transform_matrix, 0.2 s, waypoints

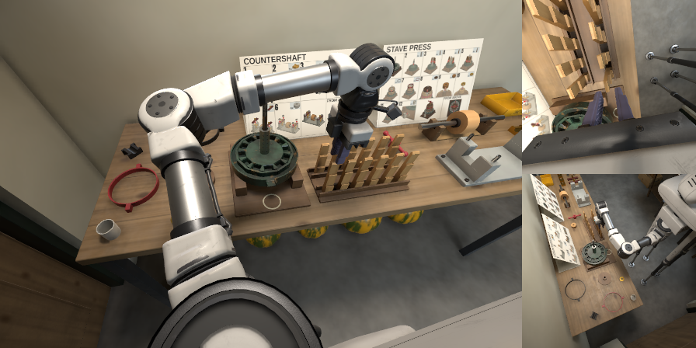R 587 -321 1013, 0 -2 -100, -100 8 -1, 22. Base. Camera 245 -21 1417, 63 -17 -76, -26 -96 0
matrix: -0.082 -0.997 0.005 0.587 -0.997 0.081 -0.016 -0.321 0.015 -0.006 -1.000 1.013; gripper: 0.022
base: 0.000 0.000 0.000

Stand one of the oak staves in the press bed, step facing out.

matrix: -0.092 -0.996 0.010 0.588 -0.996 0.092 -0.018 -0.326 0.017 -0.011 -1.000 1.009
